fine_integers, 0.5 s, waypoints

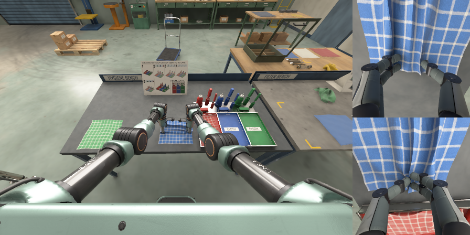R 598 -94 16, 0 1 -100, 100 -1 0, 0, tips 0 -10 145, 12 6 145, -12 5 144. L 606 92 18, 0 -1 -100, -100 1 0, 42, tips 0 30 146, 12 -29 147, -12 -29 147. Base. Head 0 52. Camera 128 0 775, 61 0 -79, 0 -100 0
59815,-9447,1628,-22254,-22045,-111,0,0,-1014,14484,1151,558,14512,-1152,464,14441,60594,9212,1795,22071,-22280,178,4154,0,2976,14552,1151,-2866,14666,-1152,-2909,14683,0,0,0,-9,9082

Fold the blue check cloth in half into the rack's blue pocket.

59962,-9486,3311,-22149,-22000,-428,0,0,-835,14440,1152,439,14460,-1151,393,14402,60427,9482,3830,21862,-22012,498,4122,0,2928,14519,1151,-2900,14673,-1151,-2957,14645,11,1,0,-9,9104
